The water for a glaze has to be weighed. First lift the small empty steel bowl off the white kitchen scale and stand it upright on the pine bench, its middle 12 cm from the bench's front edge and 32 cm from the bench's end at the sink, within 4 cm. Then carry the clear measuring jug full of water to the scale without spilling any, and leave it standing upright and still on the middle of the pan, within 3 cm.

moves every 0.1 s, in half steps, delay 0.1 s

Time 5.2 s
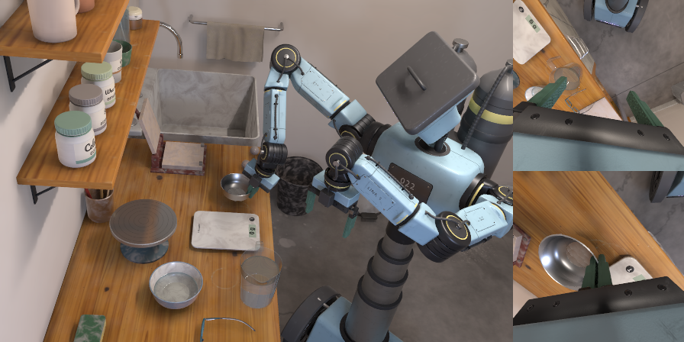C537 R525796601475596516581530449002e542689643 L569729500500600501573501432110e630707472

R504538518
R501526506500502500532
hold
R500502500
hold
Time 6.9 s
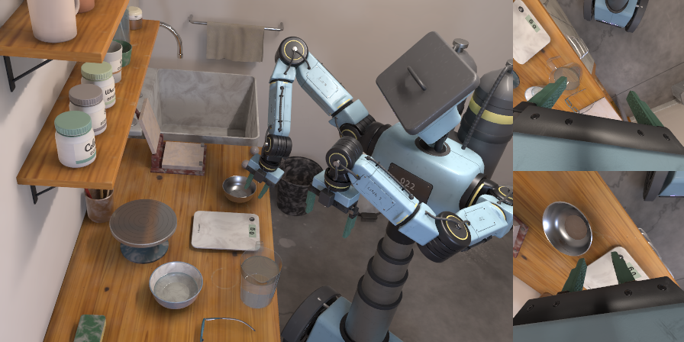C537 R527783587476597506588524458046e545681640 L569729500500600501573501432110e630707472

R504458392483470489500
R506460394483470489506
R506466392483470489500
R508474390485470489504
R507482386485470489500
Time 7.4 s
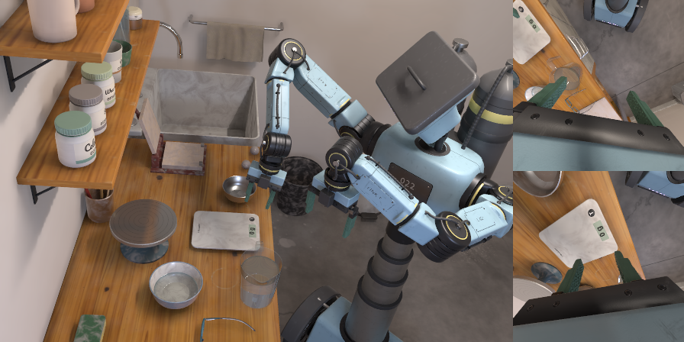C537 R529773558487598486598511482062e539681628 L569729500500600501573501432110e630706472

R507490388485470489500
R506496392487476489500
R504500401491482490500
R503502423495488495500
R501502452
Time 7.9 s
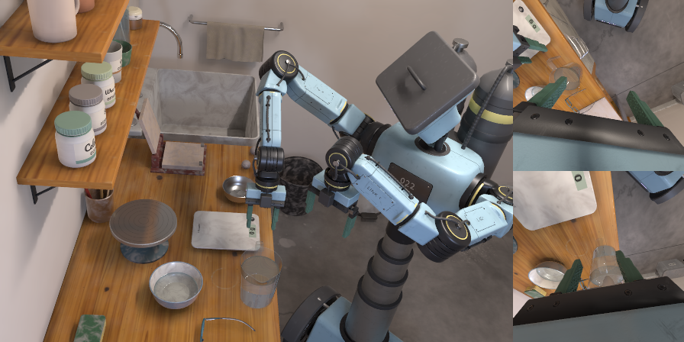C537 R531770529501597475600500504061e534683608 L569729500500600501573501432110e630706472

R499500478
hold
hold
hold
hold
hold
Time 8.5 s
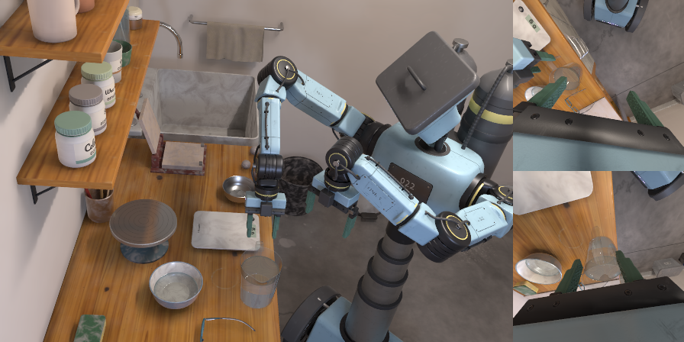C537 R531771525501597474600500505061e534683605 L569729500500600501573501432110e630707472

hold
hold
R498500502
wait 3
R501512496
R500524490
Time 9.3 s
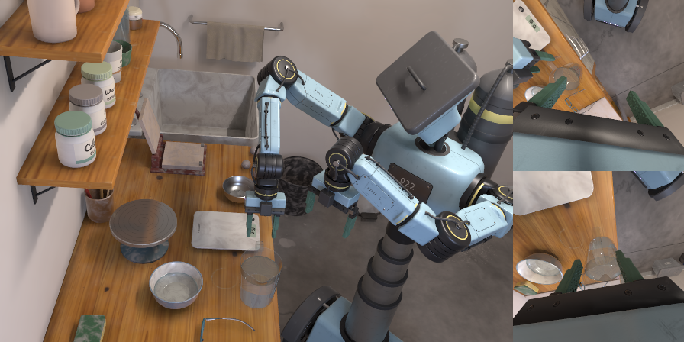C537 R531771525501597474600500505061e534683605 L569729500500600501573501432110e630707472

R498544482e486528476
R499562478500500498489e480540468
R499572478e484536458
R499568480500500500488e490528457
R501552487e493522469
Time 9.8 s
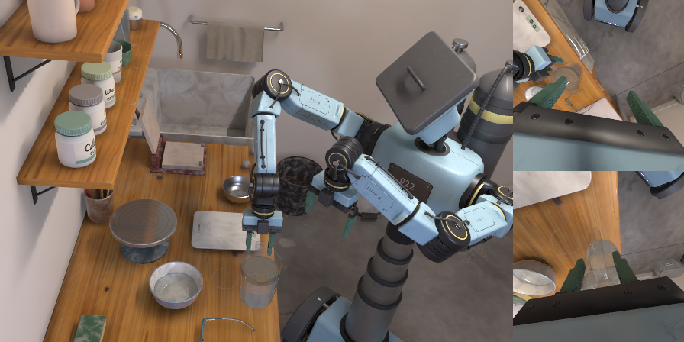C537 R531788519502597475600499505046e530692595 L569729500500600501573501432110e630707472

R501530494e496514482
R499514496
hold
hold
R500500500498500500460
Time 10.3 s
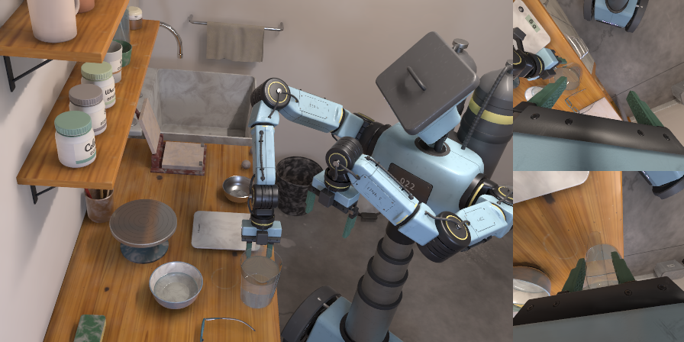C537 R531792518502597475600500505046e530694592 L569729500500600501573501432110e630707472

R500500502498500500460
R500500502500500500460
R500500500500500500471
hold
hold
